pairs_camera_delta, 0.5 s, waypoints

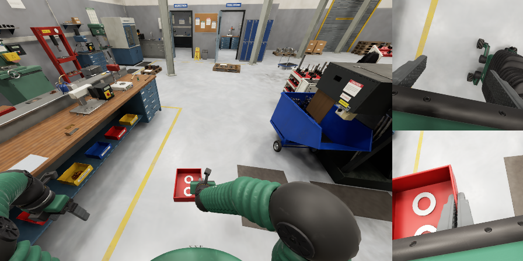R 28 271 704, -1 13 99, 100 0 1, 4. L -498 342 519, 0 76 64, 100 0 0, 110. Base. Head 0 40. Camera 892, 0 -76 -64

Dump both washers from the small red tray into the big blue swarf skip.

R: position x=-1 y=-1 z=+0 rotation rx=-0.1 ry=-0.2 rz=+0.2 grip=-4 | L: position x=-1 y=+0 z=+1 rotation rx=+0.0 ry=+0.0 rz=+0.0 | base forward=+90 left=+6 turn_left=-3.2 | head pan=-0.1 tilt=+0.0
